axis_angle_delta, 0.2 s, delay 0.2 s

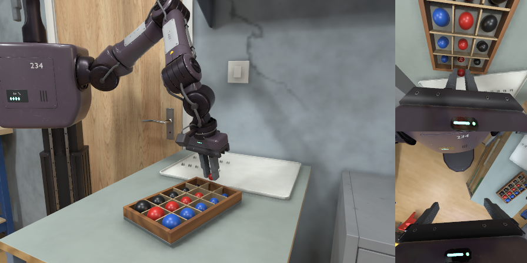R 307 17 470, 0 0 -100, 0 100 0, 110. L 362 552 71, -18 18 -97, -72 -69 0, 18. Base. Camera 1054 442 336, -97 10 -21, 10 99 1

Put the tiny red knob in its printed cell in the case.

right position: 0.0 -0.1 0.0; rotation: 0.64 0.75 -0.15 0.1
left position: 0.5 -0.5 -0.8; rotation: -0.29 0.17 -0.94 0.8; gripper: 0.0
base: 0.0 0.0 0.0
